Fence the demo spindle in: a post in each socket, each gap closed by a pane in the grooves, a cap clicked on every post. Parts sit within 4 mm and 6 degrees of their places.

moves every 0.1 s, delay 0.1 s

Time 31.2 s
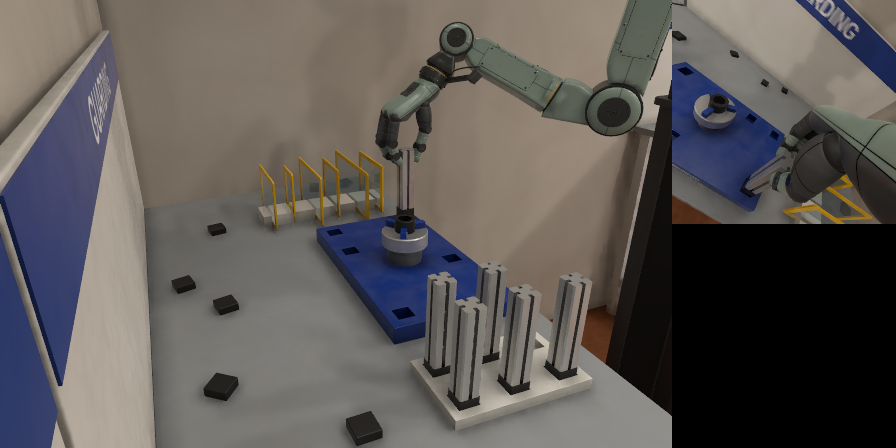C524 R534583533500600500406500467024t519535648i527578650m505578650r484572645e635556515

R501504500
R500505500
R500505500
R500505500
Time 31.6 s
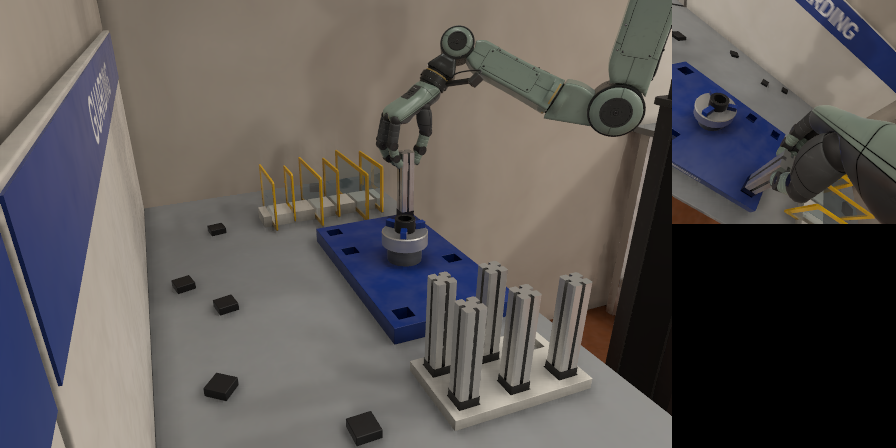C524 R534585533499600499406499467024t519535648i527578650m505578650r484572645e636556514

R500505500
R500505500
R500504500
R500504499
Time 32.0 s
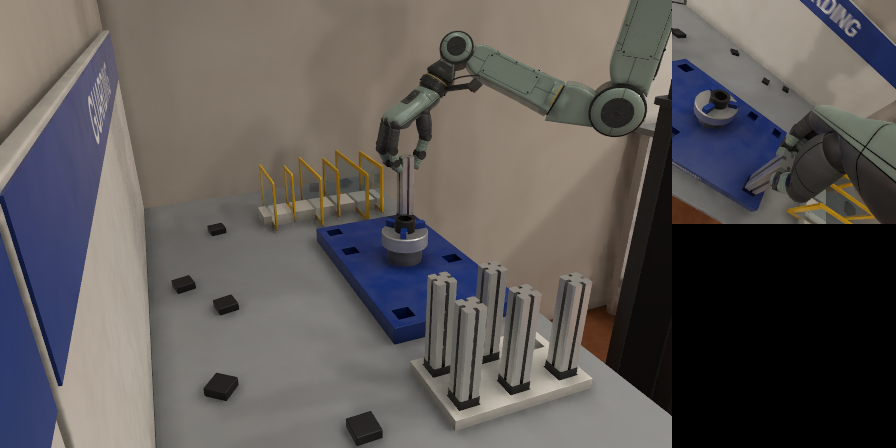C524 R534588533499600499406499467024t519535648i527578650m505578650r484572645e637556514

R500505499
R500505500
R500504500
R500504500
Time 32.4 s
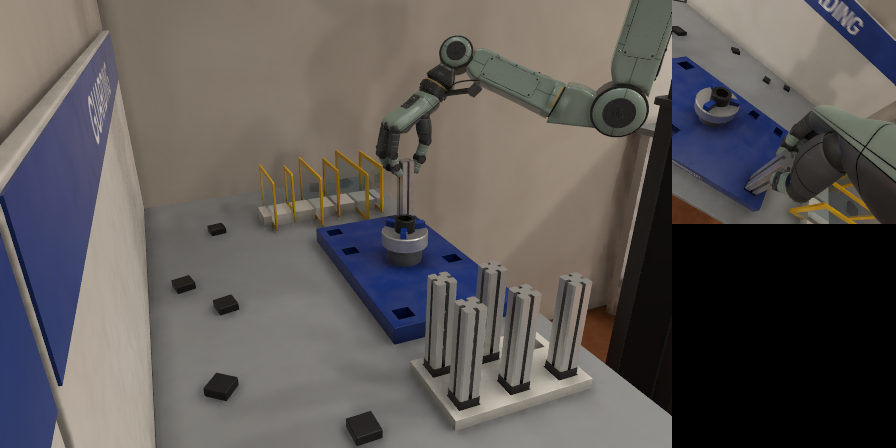C524 R534590533499600499406499467024t519535648i527578650m505578650r484572645e637556514

R500505500
R500505500
hold
hold
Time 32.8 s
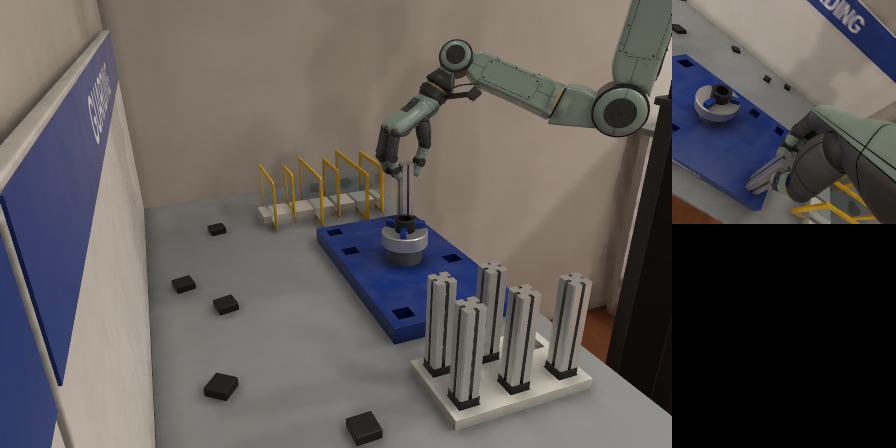C524 R534592533499600499406499467024t519535648i527577650m505578650r484572645e637556514

R500503500
R500504500
hold
R501505499
hold
R500505500
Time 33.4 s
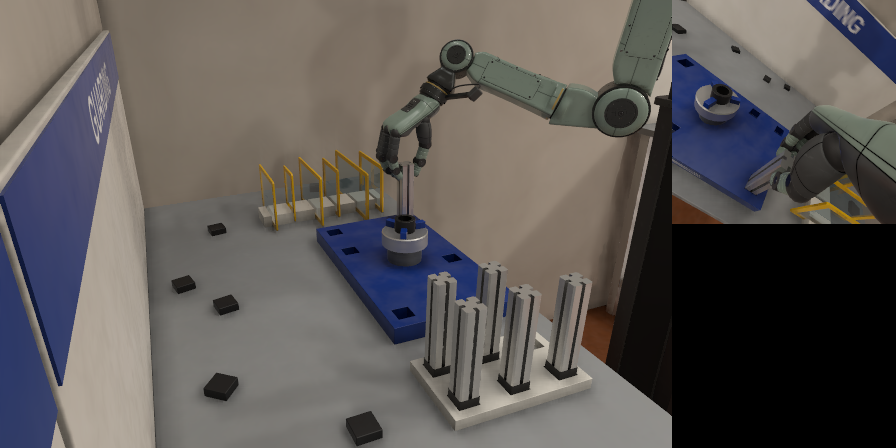C524 R534592533498600499406498467024t519535648i526577650m505578650r484572645e638556514

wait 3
R500504500t501514496i500491497m500495498
R500503500t501500500i500499500m500499500
R500502500t500499500i500501500m500501500r500501500
R500501500
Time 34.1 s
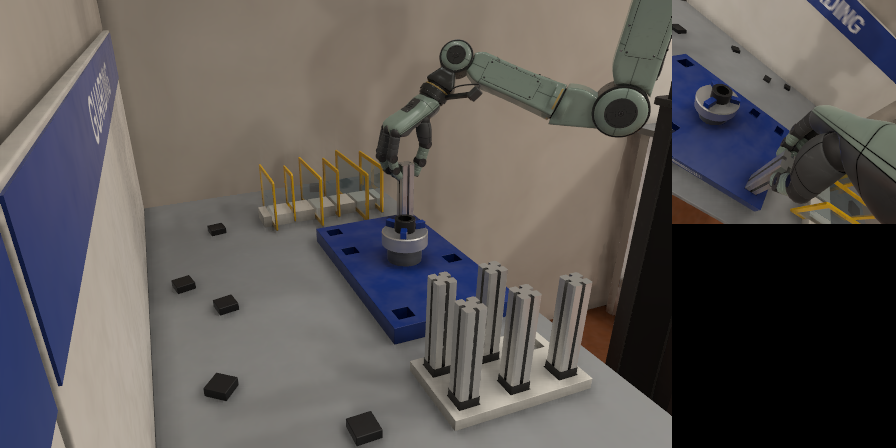C524 R534592533499600499406499467027t519532648i527578650m505578650r484572645e638557514

R500498500t500501500i500501500m500501500r500502500
R501494500t500500499i500501500m500501500r500502500
R500490500t500496500i500505500m500505500r500506500
R500487499t500492500i500509500m500509500r500511500
